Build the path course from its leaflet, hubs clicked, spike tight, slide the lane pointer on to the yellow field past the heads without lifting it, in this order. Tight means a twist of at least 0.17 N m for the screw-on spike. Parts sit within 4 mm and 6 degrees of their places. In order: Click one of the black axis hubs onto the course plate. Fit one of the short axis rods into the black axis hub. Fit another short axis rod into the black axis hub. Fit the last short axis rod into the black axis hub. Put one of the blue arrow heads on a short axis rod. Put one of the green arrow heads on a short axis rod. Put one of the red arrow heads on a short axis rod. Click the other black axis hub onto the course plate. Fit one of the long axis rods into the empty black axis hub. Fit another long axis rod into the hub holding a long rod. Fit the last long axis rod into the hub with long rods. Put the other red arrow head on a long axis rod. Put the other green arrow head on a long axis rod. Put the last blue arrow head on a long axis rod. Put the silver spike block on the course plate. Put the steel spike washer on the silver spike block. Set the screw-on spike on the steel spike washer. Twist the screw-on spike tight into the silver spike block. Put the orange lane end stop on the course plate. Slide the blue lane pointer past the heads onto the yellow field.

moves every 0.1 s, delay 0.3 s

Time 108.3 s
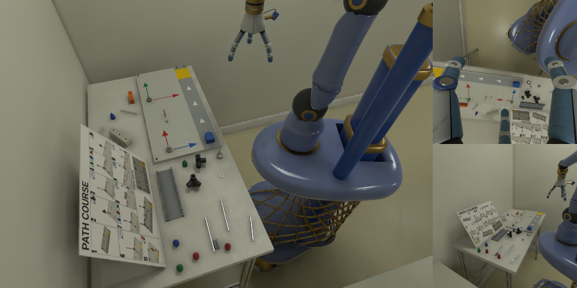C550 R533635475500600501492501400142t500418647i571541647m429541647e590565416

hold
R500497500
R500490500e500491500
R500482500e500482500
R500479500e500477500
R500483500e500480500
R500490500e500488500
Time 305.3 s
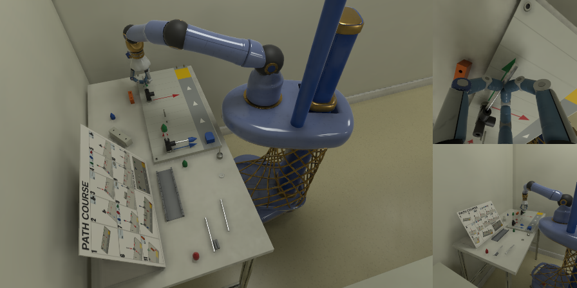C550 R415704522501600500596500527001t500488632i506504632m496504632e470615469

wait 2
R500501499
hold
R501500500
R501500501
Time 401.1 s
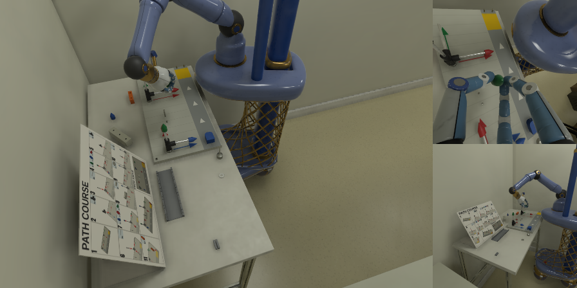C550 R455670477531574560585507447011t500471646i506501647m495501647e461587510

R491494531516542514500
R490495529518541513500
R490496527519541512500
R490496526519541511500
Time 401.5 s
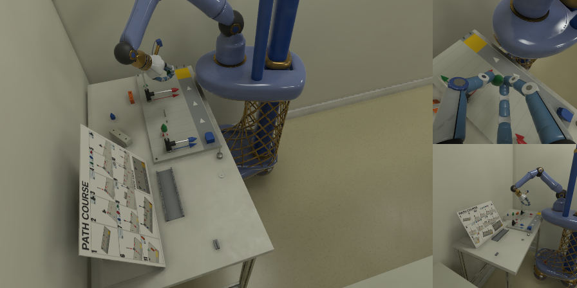C550 R453667490548572550540533414011t500471646i506501647m495501647e463581518

R490497525520540510500
R489498524521540508500
R488499523522540507500
R487499523523540506500
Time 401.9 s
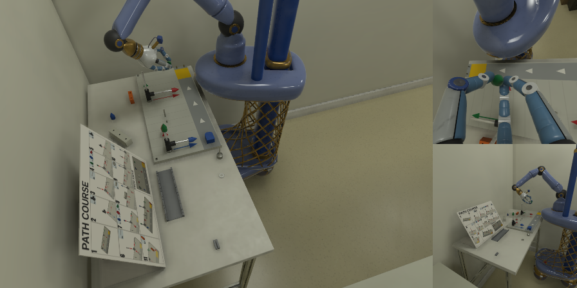C550 R450665502563569535480558421011t500471646i506501647m495501647e464579524

R487500522524539505500
R487500521524539504500
R486501520524540502500
R486502520524540501500
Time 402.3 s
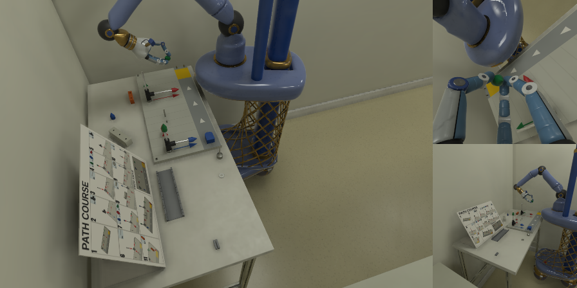C550 R445664511572567517440573468011t500471646i506501647m495501647e463579528

R485504520525539500500
R485505519525539498500
R485506518525539496500
R485507518524539495500
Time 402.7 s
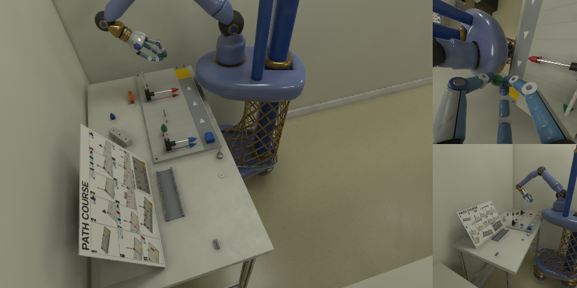C550 R439665519575566497438572532011t500471646i506501647m495501647e460581531

R484509517524539494500
R484511516524539493500
R483513515523539491500
R483515514523539490500
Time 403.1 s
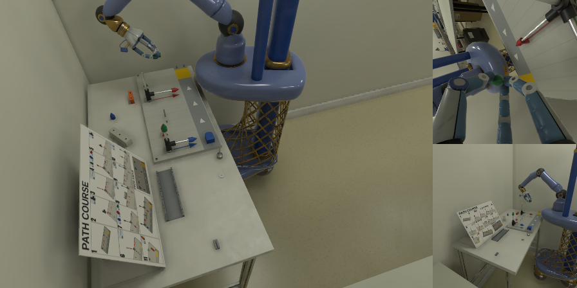C550 R433668526573565478476554581011t500471646i506501647m495501647e456585534

R482517512522540488500
R482519511521540487500
R481521511520540486500
R481523510519539486500
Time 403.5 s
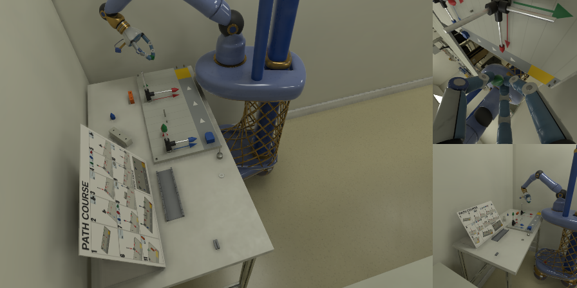C550 R425674532564565460533523591011t500471646i506501647m495501647e451591537

R482527508518538485500
R484530505515535486500
R491524501510523491500
R498516498504511496500
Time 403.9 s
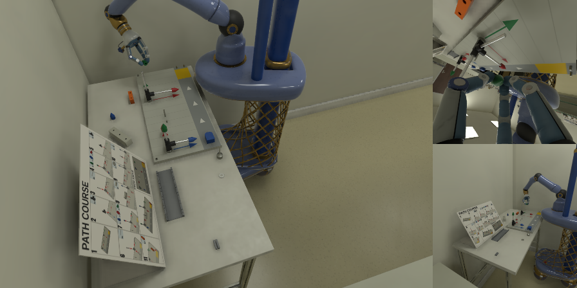C550 R417683536550566445580488559011t500471646i506501647m495501647e446599540

R501508497501504499500
hold
hold
R501500499
